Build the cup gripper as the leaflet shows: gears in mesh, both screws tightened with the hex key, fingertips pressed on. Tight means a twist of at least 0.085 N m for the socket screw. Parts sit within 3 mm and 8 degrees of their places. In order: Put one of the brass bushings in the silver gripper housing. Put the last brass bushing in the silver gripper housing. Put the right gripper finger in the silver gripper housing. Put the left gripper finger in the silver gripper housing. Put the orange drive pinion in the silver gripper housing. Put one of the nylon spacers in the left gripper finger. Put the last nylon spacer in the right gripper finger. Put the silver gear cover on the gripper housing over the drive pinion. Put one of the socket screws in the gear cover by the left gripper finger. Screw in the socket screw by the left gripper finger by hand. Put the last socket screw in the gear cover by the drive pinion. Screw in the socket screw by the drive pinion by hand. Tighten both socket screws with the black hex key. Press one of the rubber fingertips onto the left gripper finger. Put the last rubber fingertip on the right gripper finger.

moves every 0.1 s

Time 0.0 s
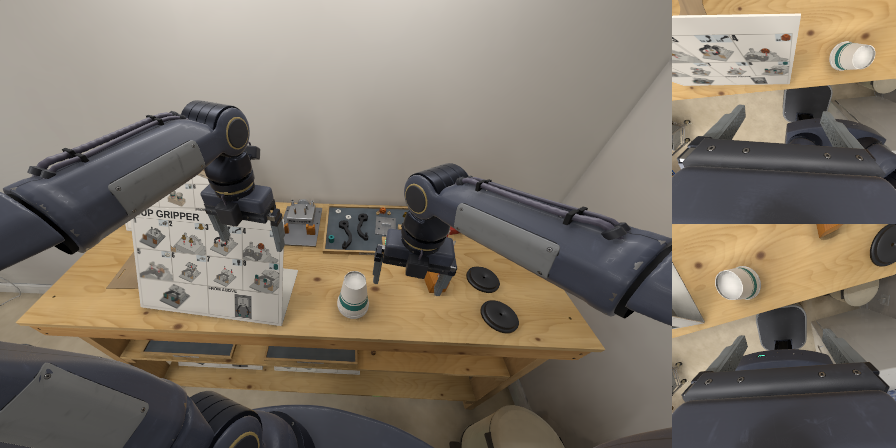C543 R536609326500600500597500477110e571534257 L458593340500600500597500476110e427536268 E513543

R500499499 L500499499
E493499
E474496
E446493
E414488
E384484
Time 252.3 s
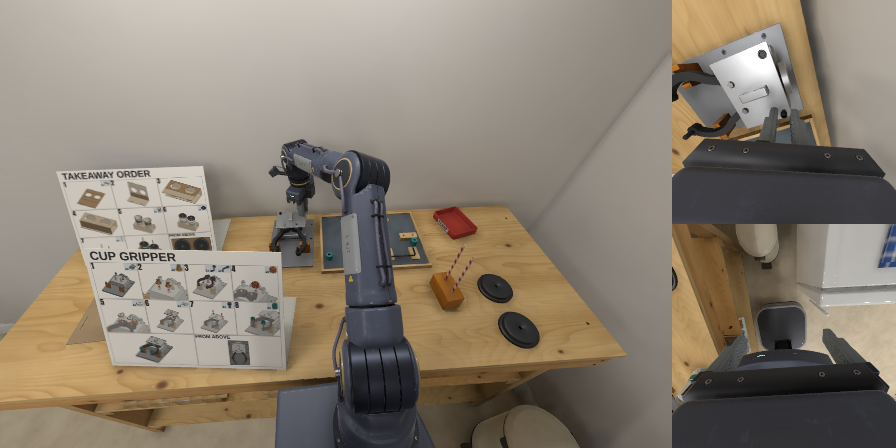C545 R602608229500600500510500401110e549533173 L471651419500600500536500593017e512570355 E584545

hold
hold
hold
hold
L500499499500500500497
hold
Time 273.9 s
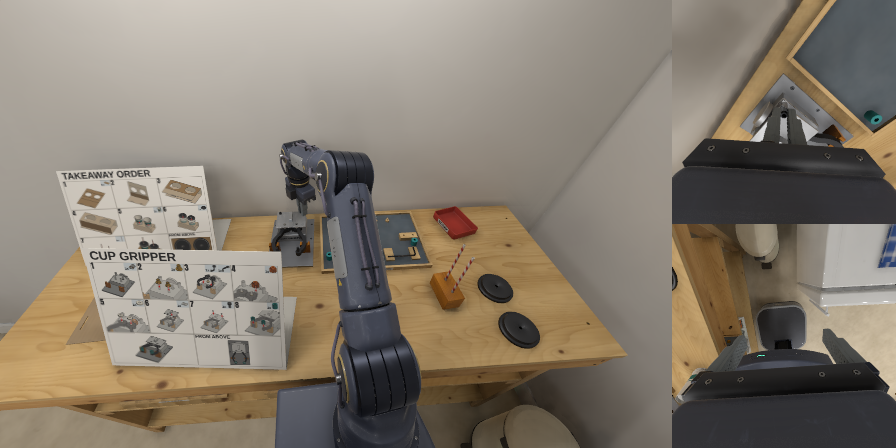C545 R602608229500600500510500401110e549533173 L471651419499600500552500415009e504567352 E584545

L501499498500555499500
L501498498500542500508
L501498498500523500500
hold
hold
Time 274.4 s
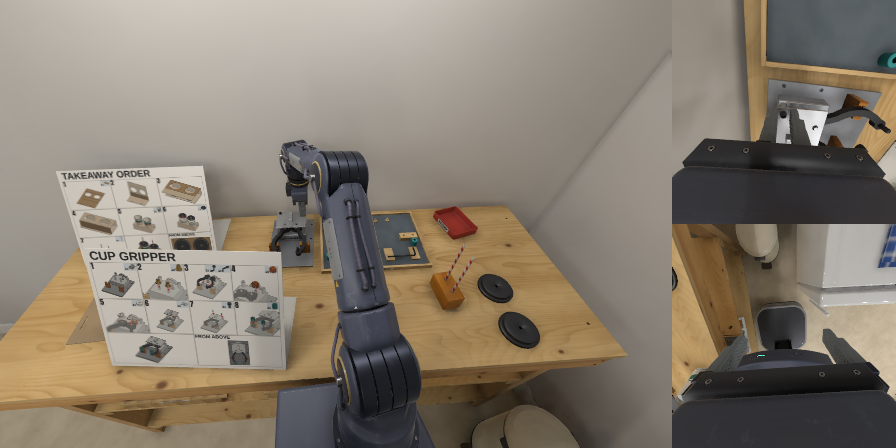C545 R602608229500600500510500401110e549533173 L471651418500600500507500400016e502566351 E584545

hold
L500500499500500500500
L500500499500489500500
L500499499500468500500
L500499499500452500500
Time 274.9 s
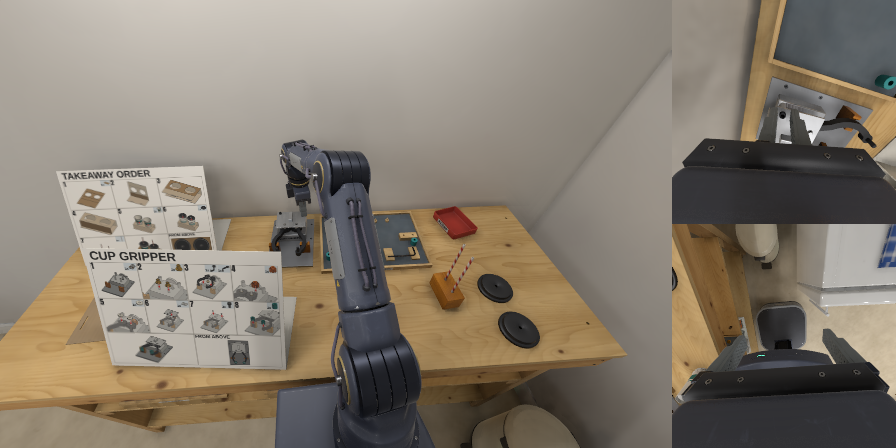C545 R602608229500600500510500401110e549533173 L472651419500600500535500406017e502566351 E584545

L500499499500446500500
L500499499500446500500
L500498500501445500500
L500499500501445500500
L499499499500445499500
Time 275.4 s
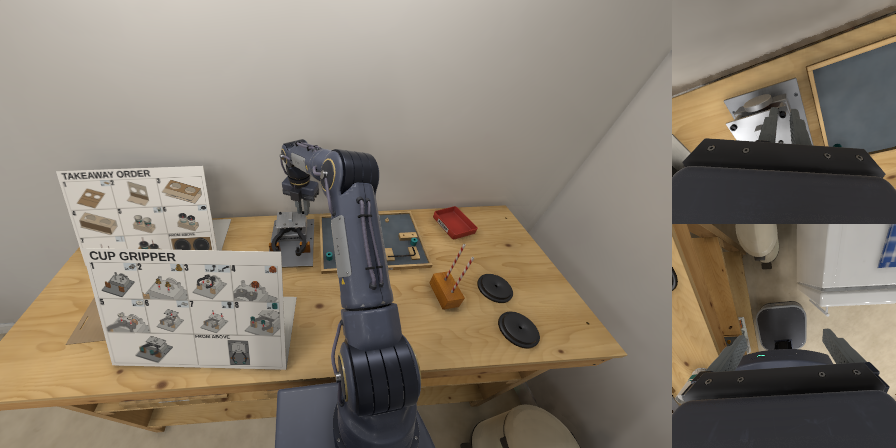C545 R602608229500600500510500401110e549533173 L472651419500600500594500465017e506567353 E584545

L499500499500445499500
L499500499500445500500
L500500498500446500500
L500499499500445500500
L499498499500445500500
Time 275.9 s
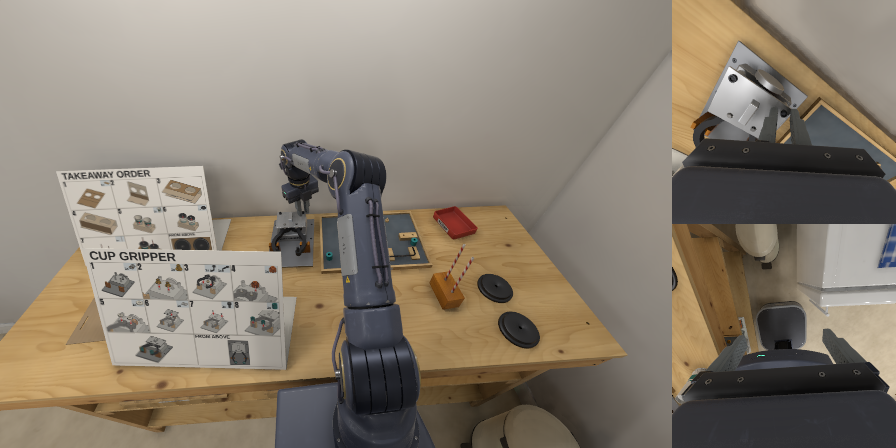C545 R602608229500600500510500401110e549533173 L471651419500600500575500566017e510569354 E584545

L499499500500445500500
L500499499501458500500
L500499499501478500500
L499499498500493500500
hold
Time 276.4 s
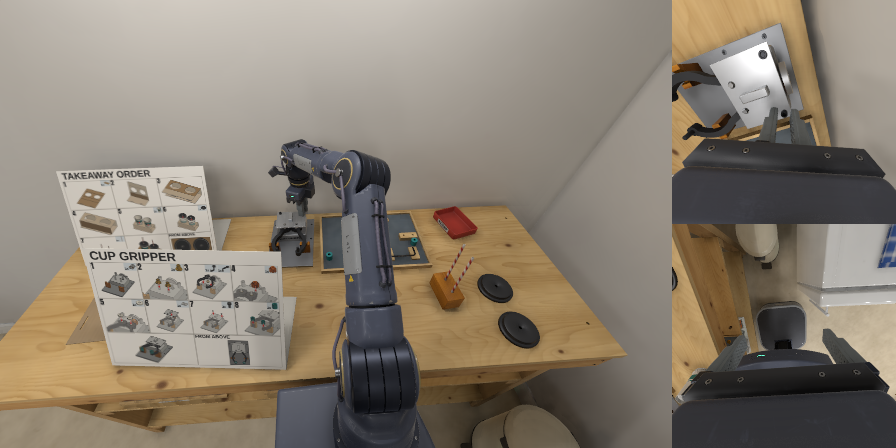C545 R602608229500600500510500401110e549533173 L471651419500600500535500594017e512570355 E584545

hold
L500499499500500500497
hold
hold
hold
L500499499500501500497
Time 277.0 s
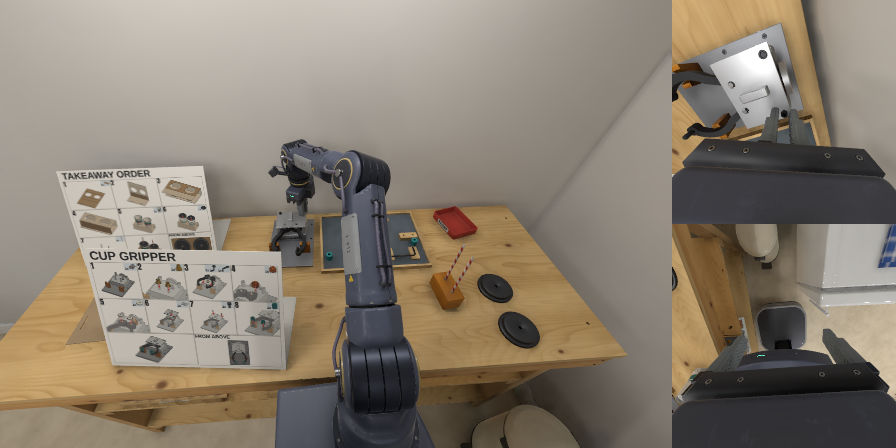C545 R602608229500600500510500401110e549533173 L471651419500600500535500594011e512570355 E584545

hold
L500499499500500500497
hold
hold
hold
L499499499500512499500
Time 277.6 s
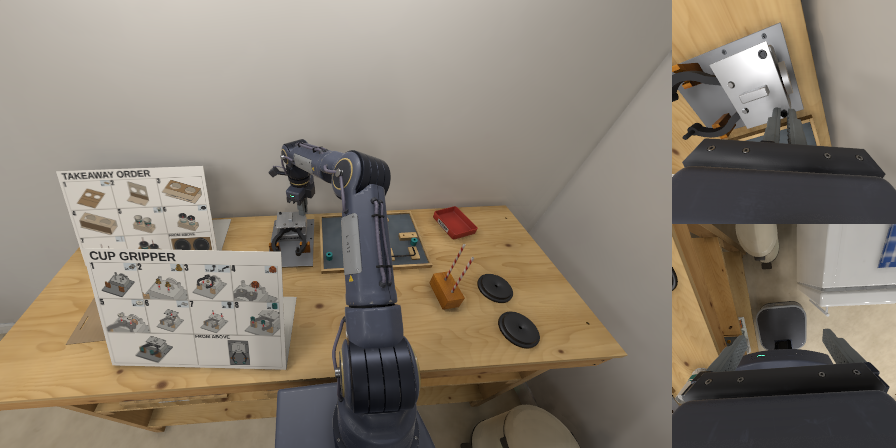C545 R602608229500600500510500401110e549533173 L471651419499600500536500593009e512570355 E584545

L499500499500532499500
L499500499500548500500
L500500499500553500500
L500500499500555500500
L500499499500554500500
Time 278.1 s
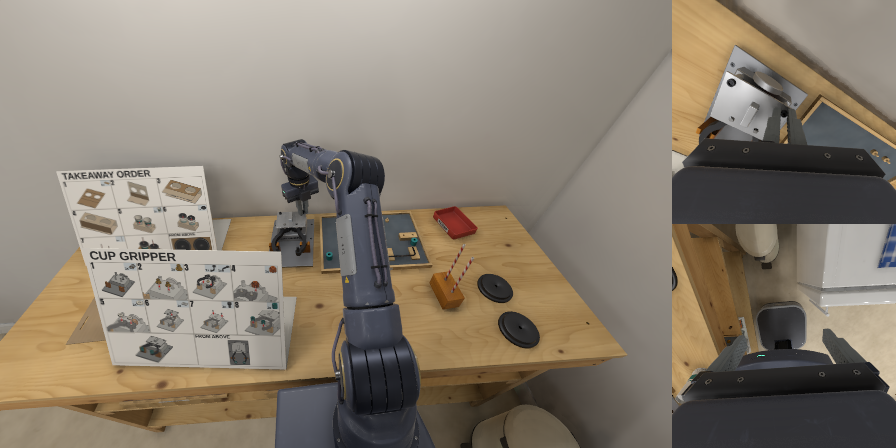C545 R602608229500600500510500401110e549533173 L471651419500600500591500542009e509569354 E584545

L500499500500554500500
L500499499500554500500
L500499499500556500500
L500499499500555500500
L501500499500554500500
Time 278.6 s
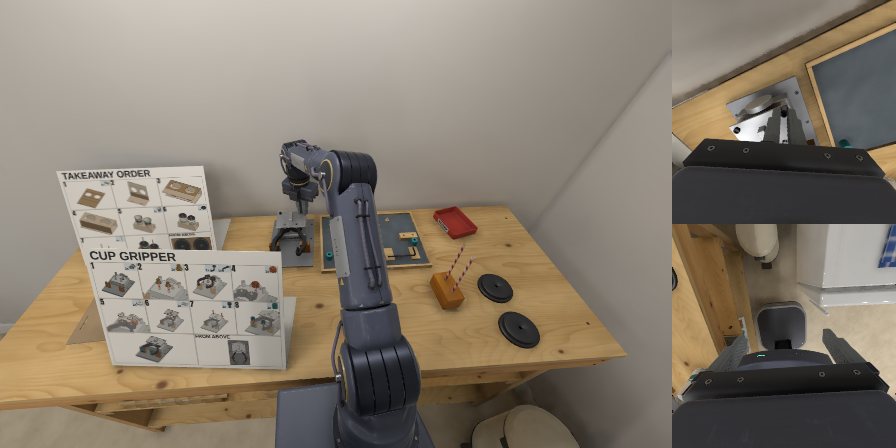C545 R602608229500600500510500401110e549533173 L471651419499600500591501458009e505567352 E584545

L501500499500554499500
L501499499500554499500
L501499499500555500500
L501499499500543500508
L501499499500522500500
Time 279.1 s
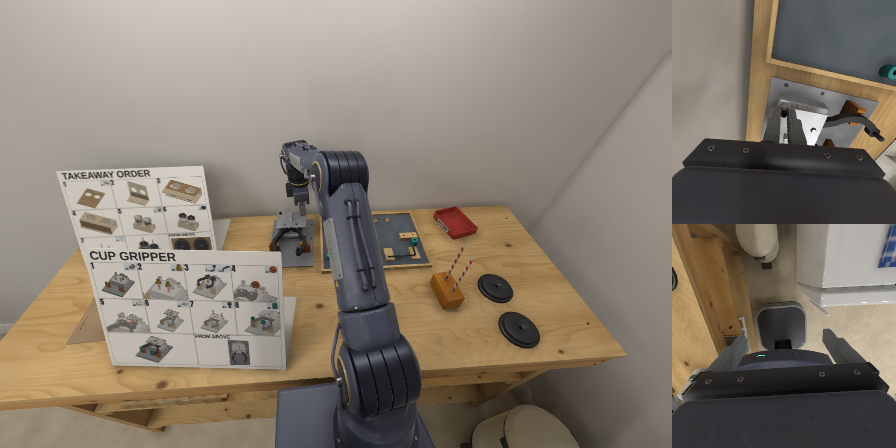C545 R602608229500600500510500401110e549533173 L471651419499600500518500402009e501566351 E584545

hold
hold
L500499498
hold
L500499499500488500500
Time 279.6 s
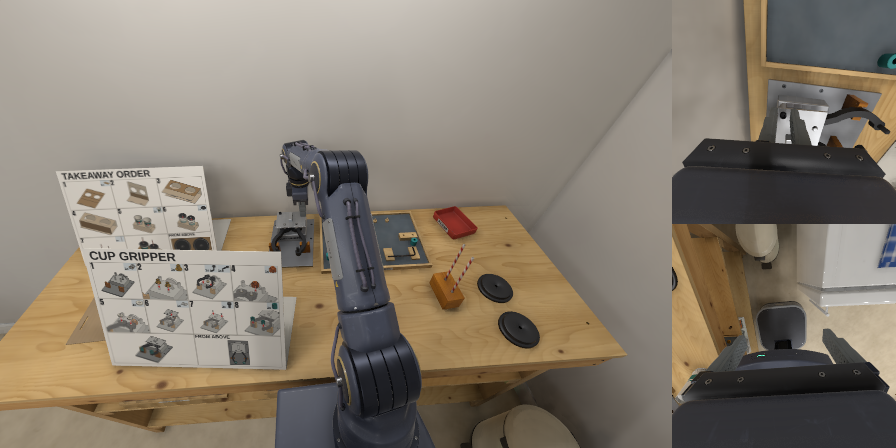C545 R602608229500600500510500401110e549533173 L472651419499600500507500400017e501566351 E584545

L499499499500468500500
L500500499500452499500
L500499499500446499500
L500499499500446500500
L499499499500445500500e511504505
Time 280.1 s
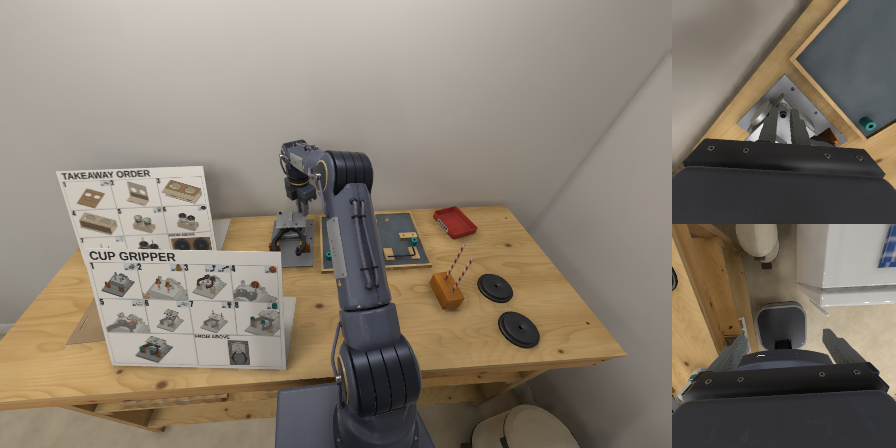C545 R602608229500600500510500401110e549533173 L472651419500600500574500433017e504567352 E584545

L499499499501446500500
L499499499501445500500
L500500499500445500500
L500500499500445499500
L500499499500446500500
